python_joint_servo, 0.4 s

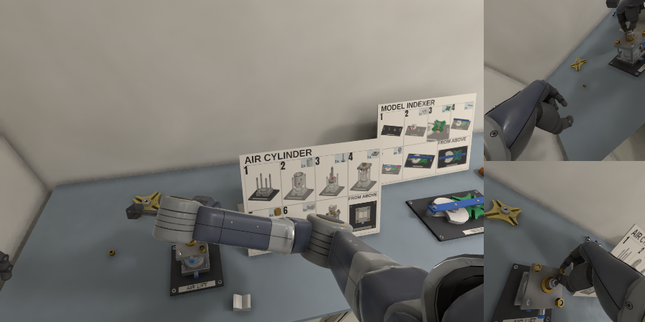R joints 10 50 -71 97 11 -111 86, 474 -28 128, 0 0 -100, 90 -44 0, 1, tips 16 35 124, 17 58 125, 7 45 63, -10 43 56, -22 41 51. L joints 98 85 -83 118 89 -61 -1, 397 334 232, 1 0 -100, -94 34 -1, 12, tips 15 -28 124, 15 -66 125, 7 -44 74, -10 -40 66, -21 -39 60. Torso joints 654. Base. Head -18 42. Camera 113 -24 672, 71 -23 -67, -31 -95 0
right.servo_j([0.169, 0.872, -1.247, 1.696, 0.184, -1.932, 1.508])
right.gripper.move(0.001)
right.move_thumb(0.016, 0.035, 0.124)
right.move_index(0.017, 0.058, 0.125)
right.move_middle(0.007, 0.045, 0.063)
right.move_ring(-0.010, 0.043, 0.056)
right.move_little(-0.022, 0.041, 0.051)
left.servo_j([1.710, 1.480, -1.451, 2.056, 1.552, -1.066, -0.013])
left.gripper.move(0.012)
left.move_thumb(0.015, -0.028, 0.124)
left.move_index(0.015, -0.066, 0.125)
left.move_middle(0.007, -0.044, 0.074)
left.move_ring(-0.010, -0.040, 0.066)
left.move_little(-0.021, -0.039, 0.060)
torso.move(0.654)
base.move(0.000, 0.000, 0.000)
head.move(-0.313, 0.733)

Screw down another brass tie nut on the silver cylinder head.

right.servo_j([0.268, 0.872, -1.306, 1.764, 0.225, -1.811, 1.350])
right.gripper.move(0.004)
right.move_thumb(0.015, 0.032, 0.124)
right.move_index(0.017, 0.060, 0.125)
right.move_ring(-0.010, 0.042, 0.056)
left.servo_j([1.709, 1.480, -1.452, 2.056, 1.551, -1.066, -0.012])
left.gripper.move(0.011)
left.move_middle(0.007, -0.043, 0.074)
left.move_little(-0.021, -0.039, 0.059)
head.move(-0.310, 0.733)
